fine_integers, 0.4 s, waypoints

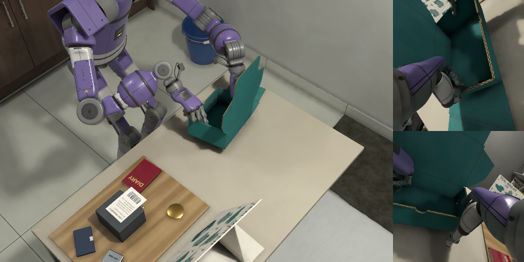R 509 -114 896, 22 -2 -98, 97 -11 22, 71, tips 15 -12 123, 12 105 123, 6 43 76, -10 40 66. L 567 91 831, 14 15 -98, -58 81 4, 0, tips 11 -33 109, 20 -46 105, 6 -45 63, -10 -44 55. Base. Camera 1220 -1008 2246, -39 49 -78, 80 60 -3
50941,-11369,89649,22157,19776,2196,7130,1506,-1206,12300,1247,10548,12331,624,4300,7564,-1017,4030,6596,56700,9091,83069,-9021,28217,1462,0,1146,-3326,10880,2036,-4601,10469,647,-4480,6256,-1009,-4382,5523,0,0,0

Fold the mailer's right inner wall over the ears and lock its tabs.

51059,-11981,88595,22450,19348,2176,7297,1507,-1229,12336,608,10925,12048,621,4368,7388,-1019,3973,6640,56642,9727,81952,-9437,28433,1410,0,2018,-5490,9513,2211,-3681,9823,642,-4480,6269,-981,-4304,5558,-2,1,1
